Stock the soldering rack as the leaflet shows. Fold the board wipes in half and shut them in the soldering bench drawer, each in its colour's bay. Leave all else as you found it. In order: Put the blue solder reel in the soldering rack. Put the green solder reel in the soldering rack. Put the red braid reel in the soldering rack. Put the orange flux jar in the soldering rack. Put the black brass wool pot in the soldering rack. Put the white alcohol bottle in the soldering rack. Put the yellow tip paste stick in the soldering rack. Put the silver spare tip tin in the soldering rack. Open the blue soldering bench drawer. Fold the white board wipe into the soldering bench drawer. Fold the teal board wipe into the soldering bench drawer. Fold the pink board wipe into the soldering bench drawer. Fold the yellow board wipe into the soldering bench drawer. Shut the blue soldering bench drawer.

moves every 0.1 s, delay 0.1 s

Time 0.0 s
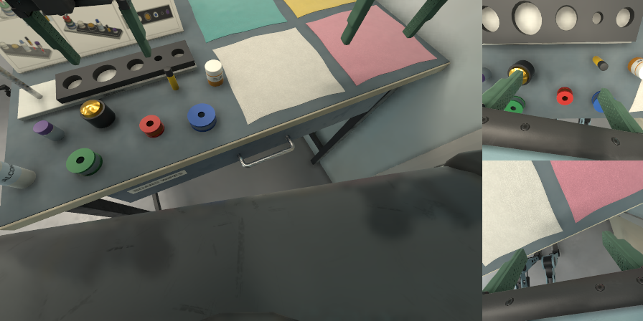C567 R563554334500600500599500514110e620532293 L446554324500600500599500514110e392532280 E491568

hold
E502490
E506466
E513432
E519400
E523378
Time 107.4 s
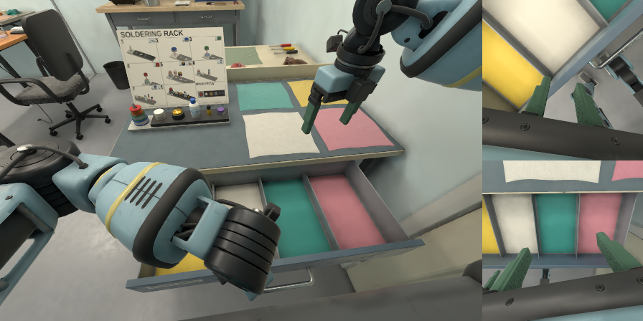C548 R547565335498600503593500536095e611529294 L493607277495599513568513427035e422554291 E493549

R482504501500493500500 L466495510500482499505
R482505501500493501495 L467495510500482498504
R482505501501492501500 L467496511499483498500
R483505501501492500497 L467496511499483499500
R482505501501493500500 L468496512500482499500
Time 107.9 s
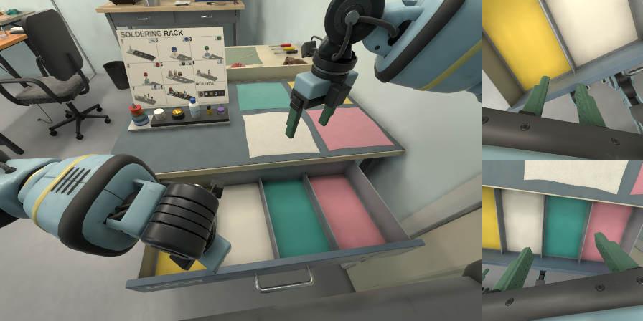C548 R537567336498600504587500549087e604530298 L475604282494599510588510453039e402553284 E493549

R482506501501493501500 L470495513500482499503
R482506501501493501500 L472495515500483498500e471493482
R482506501501493500495 L473496517500483498504
R482506500501493500500 L474496518499483498500
R482506500501493500497 L475497519499482499500
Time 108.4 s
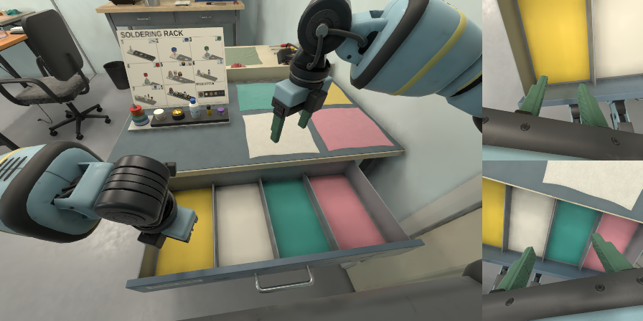C548 R528570336497600505580500559082e598532301 L461603290494599508598507481044e387551275 E493549

R479506500501493501500 L476497522500483499500
R473509500501495501496 L476496525500483499503
R464513500 L474496532499484498500
R456516499500499500496 L474495538499485498500
R452517499e460503509 L476495543500485498500e499494500
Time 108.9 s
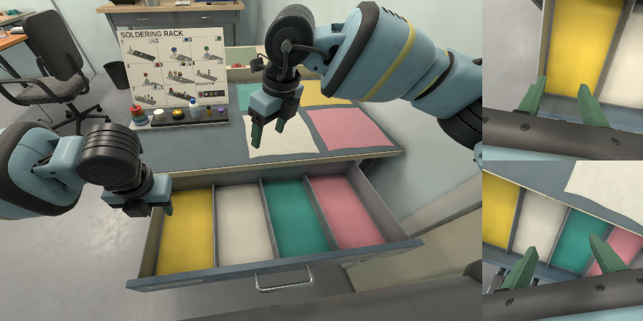C548 R513576336495600505575500566071e584534306 L448601304495600505599504513047e380550269 E493549

R452517498501500501496 L479495546500485499504e504494505
R454516497 L483496548500486499500e511497511
R456515497501500501497 L487496549500486499500e516498515
R458516497 L489497549499486499500e519497517
R458515497501500501496 L490497550500486498503e523495520
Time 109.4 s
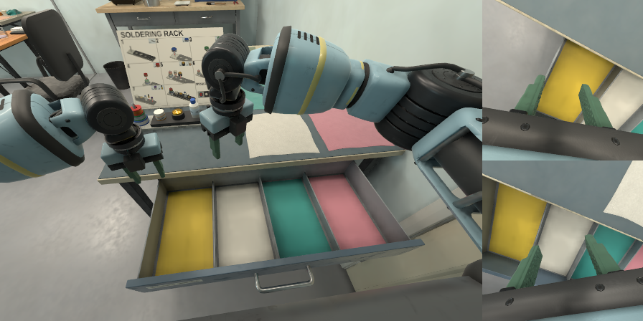C548 R488585335495600506575500566064e562537308 L438598330497600502592502539051e387548275 E493549

R458515497 L491497549500487499500
R459515497 L491496548500488499500
R463514498501500501500 L492496543500489499500
R468511499501500501497 L493497537500490499500
R475509498 L496498530501492500500
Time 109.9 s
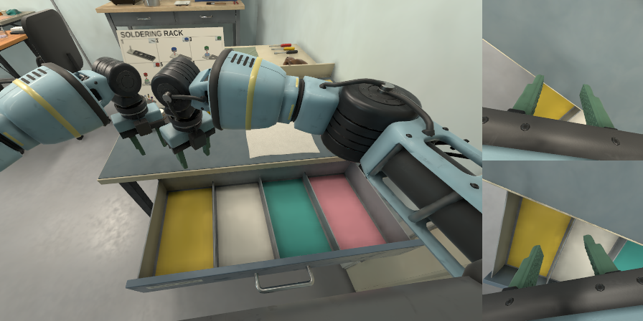C548 R465593334494600507575500566057e542540305 L433596356500600500579500561054e403546285 E493549

R481507498 L497498523501494500505
R488505499 L498499516501496500500
R492503500 L499499509
L500500504500499500497
R499500500501499501503
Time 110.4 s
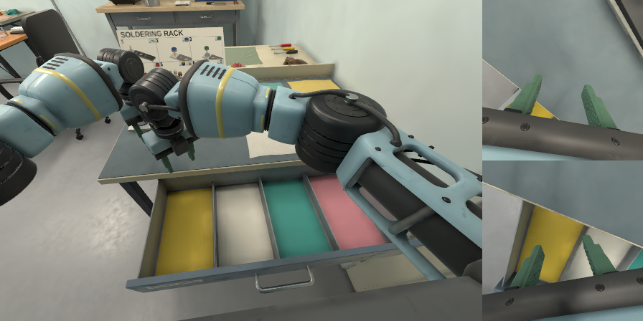C548 R459595334494600507575500566057e535541303 L432596364501600500575499566056e412544289 E493549

R500500500
R500500500500500500497
L500500500
hold
hold
